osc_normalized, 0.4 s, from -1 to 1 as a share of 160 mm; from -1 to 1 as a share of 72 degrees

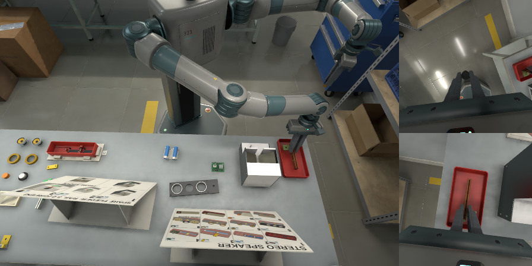R 663 199 41, 22 -14 -97, -52 -85 0, 12. L 500 500 189, 0 0 -100, 66 -75 0, 24. Base. Camera 823 -392 919, -45 25 -86, 50 87 0

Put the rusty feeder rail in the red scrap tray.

[0.003, 0.010, -0.031, 0.000, 0.000, 0.000, 1.00, 0.000, 0.000, 0.000, 0.000, 0.000, 0.000, 0.77, 0.000, 0.000, 0.000]
